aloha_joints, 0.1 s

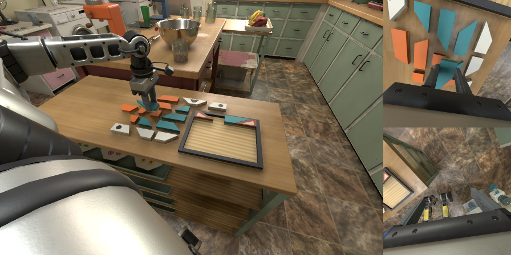R joints 109 40 -79 79 -79 115 -137, 479 -237 314, 0 0 -100, 0 -100 0, 110. L joints 108 87 -113 102 -90 85 -50, 367 461 84, 1 -1 -100, -91 -42 0, 36. Torso joints 322. Base. Head 39 46. Camera 103 51 436, 54 44 -72, 63 -78 0
[1.891, 1.520, -1.978, 1.789, -1.570, 1.476, -0.876, 0.33, 1.901, 0.701, -1.381, 1.383, -1.379, 2.008, -2.392, 1.00, 0.322, 0.000, 0.000, 0.000, 0.679, 0.801]

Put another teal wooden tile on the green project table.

[1.886, 1.652, -1.947, 1.774, -1.606, 1.513, -1.012, 0.25, 1.902, 0.701, -1.381, 1.384, -1.379, 2.008, -2.392, 1.00, 0.322, 0.000, 0.000, 0.000, 0.676, 0.800]
